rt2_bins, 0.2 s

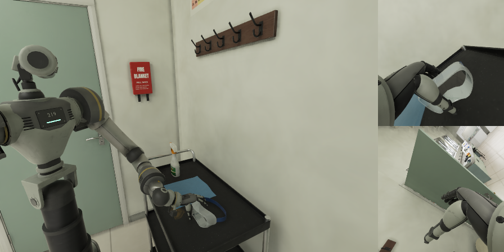R 243 -291 1680, 64 76 8, 77 -63 -11, 81, tips 13 -10 103, 18 89 104, 3 89 105, -11 90 102, -24 88 86. L 552 254 904, 35 24 -91, -62 -66 -41, 80, tips 13 7 104, 18 -86 105, 3 -85 105, -10 -86 102, -23 -86 87. Camera 775 -414 1500, -34 91 -26, 94 34 -5

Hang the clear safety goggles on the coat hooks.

0 128 128 128 128 128 128 0 128 128 128 128 128 128 128 128 128 128 128 128 128 128 128 128 128 128 128 128 128 8 128 126 128 128 130 128 128 129 128 128 130 128 128 128 128
